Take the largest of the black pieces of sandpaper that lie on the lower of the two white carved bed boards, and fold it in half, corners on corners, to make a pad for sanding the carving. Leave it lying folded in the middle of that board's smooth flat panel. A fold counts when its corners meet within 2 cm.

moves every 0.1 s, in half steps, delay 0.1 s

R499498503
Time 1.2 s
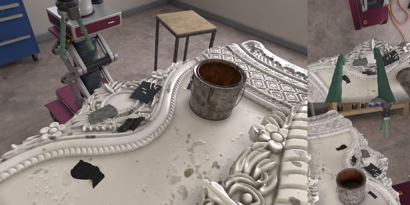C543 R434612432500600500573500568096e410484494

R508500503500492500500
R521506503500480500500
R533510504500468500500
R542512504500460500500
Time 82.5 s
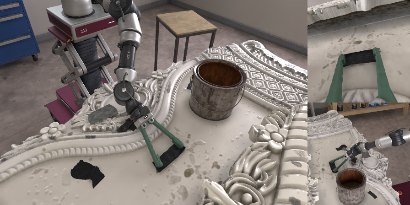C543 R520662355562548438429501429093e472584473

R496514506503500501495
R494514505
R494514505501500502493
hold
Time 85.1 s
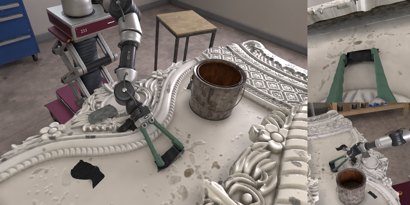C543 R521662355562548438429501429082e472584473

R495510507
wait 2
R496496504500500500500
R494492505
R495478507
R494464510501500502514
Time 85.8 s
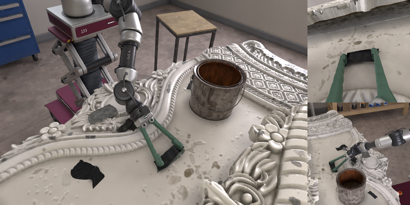C543 R520662355562548438429501430082e473582473

R484454517
R476456523
R481472521499498503500
hold
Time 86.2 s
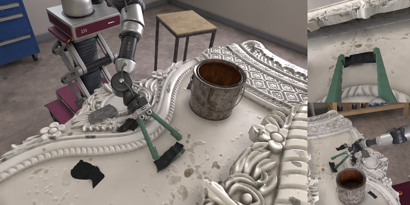C543 R517652358562548438429500430096e477574477

R497500504500500500500
hold
hold
R521498512502500499460
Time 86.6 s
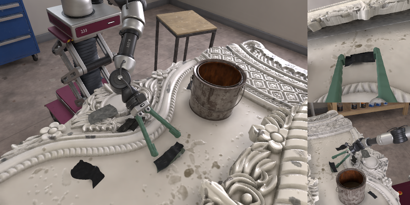C543 R517652359562549438429500429096e477574477

R545498518504502498460
R548502516502502499460
R537508511500500500460
R518512505500500500471
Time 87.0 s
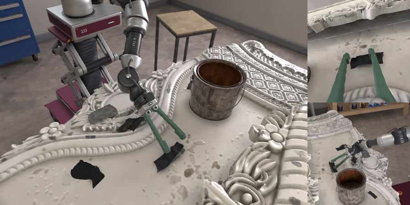C543 R526653361562549438429501430049e479575479

R508510503
R499506503
hold
hold
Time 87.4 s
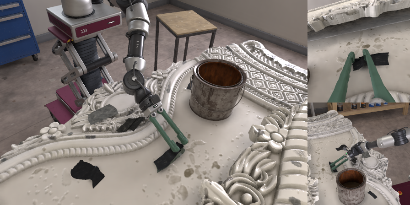C543 R528655361562549438429501430027e478577479

hold
R497500504
R498504501
R498508501499498498500
R499510503
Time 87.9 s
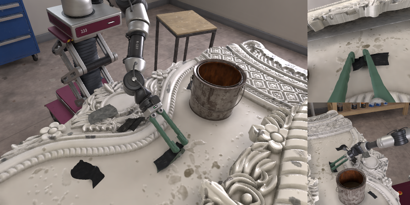C543 R528656360562549438429501430027e478578478

R500510504500500500500
R500508504
R499508503
R499510503
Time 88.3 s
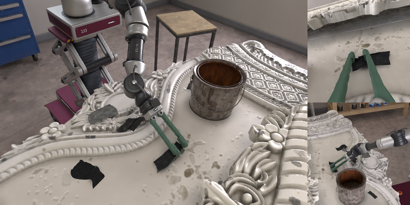C543 R528658360562548438429501430027e477580477

R499510503
R499510503
R497510504
R498510505
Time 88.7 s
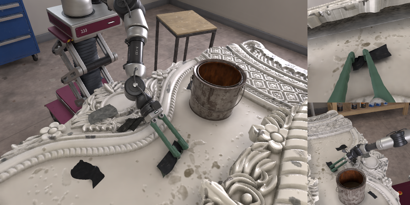C543 R529661359562548438429501430027e476583476

R496510506
R496510506
R496512506
R496498506
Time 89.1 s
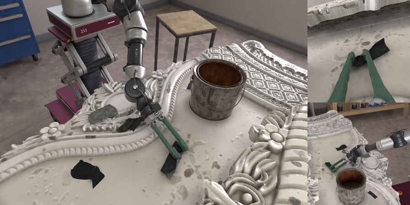C543 R529662359562548438429501430028e475584476

hold
hold
hold
R496500506
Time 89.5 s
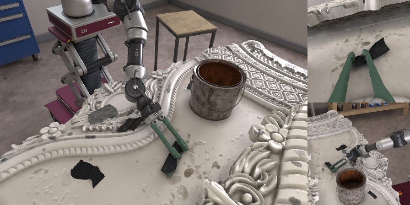C543 R529662359562548438429501430027e475583476

hold
hold
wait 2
R496504506
R496508506
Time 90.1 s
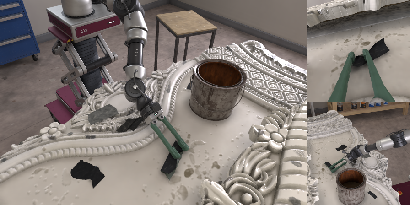C543 R529662359562548438429501430027e475584476

R496510506
R496512506
hold
R496514506
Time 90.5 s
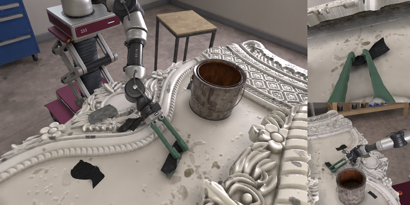C543 R529662359562548438429501430028e475584476

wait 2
R496498506
R496492506
R496478506
R489460505500500500504
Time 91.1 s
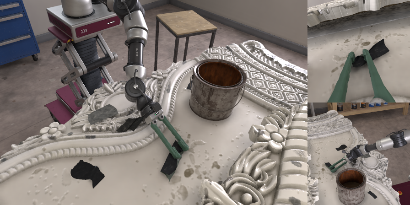C543 R529660359562548438429501430027e476582477

R461452502
R437456498500500504500
R448472499
hold
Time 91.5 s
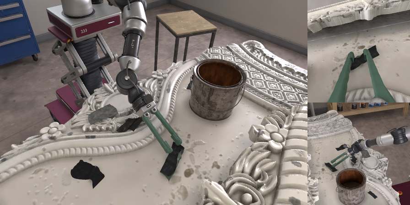C543 R520652358561549438429500430031e477574477

hold
hold
R496496504500500500503
R498496505500500500503
